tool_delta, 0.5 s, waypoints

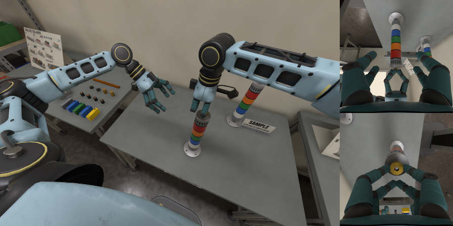R 114 367 312, 0 100 1, -43 1 -90, 21, tips 19 -18 131, 19 20 131, -19 6 126, -19 -6 126. L -20 374 365, 65 72 -26, 37 0 93, 80, tips 19 48 131, 19 -48 131, -19 -48 131, -19 48 131. Base. Camera 710, 0 78 63, 100 0 0

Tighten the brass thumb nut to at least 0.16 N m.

R504487500501500582485t500513496i500480492m500495498r500505498 L500500500500500500501i500500500m500500500r500500500 B500500500
